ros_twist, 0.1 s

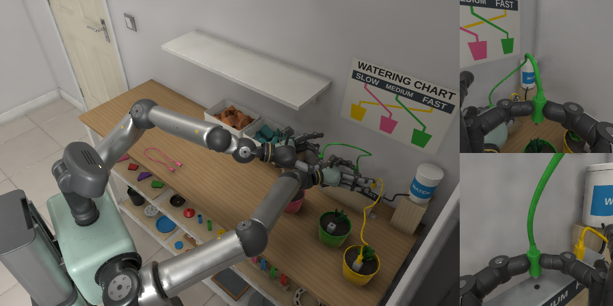R 934 -230 180, 95 -32 -6, -32 -95 1, 7, tips 0 -15 129, 23 82 143, 0 10 131, -23 77 145. L 711 -245 371, 83 -54 -14, -55 -84 0, 7, tips 0 15 129, 23 -77 145, 0 -10 131, -23 -78 145. Base. Camera 86 -764 1107, 38 63 -68, 85 -53 -3

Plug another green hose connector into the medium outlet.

right_twist: {linear: {x: -0.003, y: -0.005, z: -0.028}, angular: {x: 0.00, y: 0.00, z: 0.00}}
right_gripper: {position: 0.000}
right_thumb: {thumb_x: 0.000, thumb_y: 0.000, thumb_z: 0.000}
right_index: {index_x: 0.000, index_y: -0.016, index_z: 0.007}
right_middle: {middle_x: 0.000, middle_y: 0.000, middle_z: 0.000}
right_ring: {ring_x: 0.000, ring_y: 0.000, ring_z: 0.000}
left_twist: {linear: {x: 0.000, y: 0.000, z: 0.000}, angular: {x: 0.00, y: 0.00, z: 0.00}}
left_gripper: {position: 0.000}
left_thumb: {thumb_x: 0.000, thumb_y: 0.000, thumb_z: 0.000}
left_index: {index_x: 0.000, index_y: 0.000, index_z: 0.000}
left_middle: {middle_x: 0.000, middle_y: 0.000, middle_z: 0.000}
left_ring: {ring_x: 0.000, ring_y: 0.000, ring_z: 0.000}
cmd_vel: {linear: {x: 0.000, y: 0.000}, angular: {z: 0.00}}
